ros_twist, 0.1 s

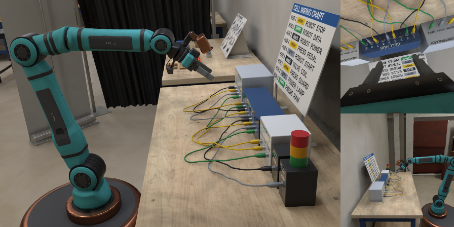R 635 11 225, 77 8 -63, -9 100 1, 80. Base. Camera 674 -1350 608, -14 92 -37, 99 12 -8

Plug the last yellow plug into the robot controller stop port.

twist: {linear: {x: -0.029, y: -0.173, z: 0.044}, angular: {x: -0.04, y: -0.03, z: -0.01}}
gripper: {position: 0.080}
cmd_vel: {linear: {x: 0.000, y: 0.000}, angular: {z: 0.00}}
